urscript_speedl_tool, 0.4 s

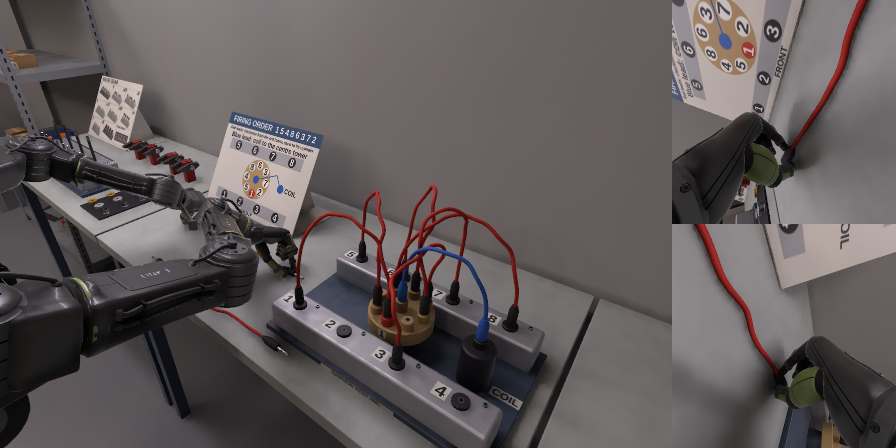R -132 588 794, 48 79 -39, 63 0 78, 6, tips 15 32 125, 15 64 126, 7 43 74, -10 41 66, -21 39 59. L -454 589 1056, -47 79 39, -63 1 -77, 8, tips 14 -30 124, 15 -64 125, 7 -43 74, -10 -40 66, -21 -39 60. Base. Camera 602, -1 50 86, 100 2 0

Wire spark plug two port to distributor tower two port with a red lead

speedl(in_tool([-0.006, -0.001, -0.006, 0.00, 0.00, 0.00]), a=5) # right
rq_move(255) # right
set_thumb([0.003, 0.045, -0.016]) # right
set_index([0.006, -0.045, -0.015]) # right
set_middle([0.000, 0.000, 0.000]) # right
set_ring([0.000, 0.000, 0.000]) # right
set_little([-0.001, 0.002, -0.002]) # right
speedl(in_tool([-0.004, -0.001, -0.007, 0.00, 0.00, 0.00]), a=5) # left
rq_move(249) # left
set_thumb([0.001, 0.000, 0.000]) # left
set_index([0.003, 0.016, 0.002]) # left
set_middle([0.000, 0.000, 0.000]) # left
set_ring([0.000, 0.000, 0.000]) # left
set_little([0.000, 0.000, 0.000]) # left
set_base([0.000, 0.000, 0.000])
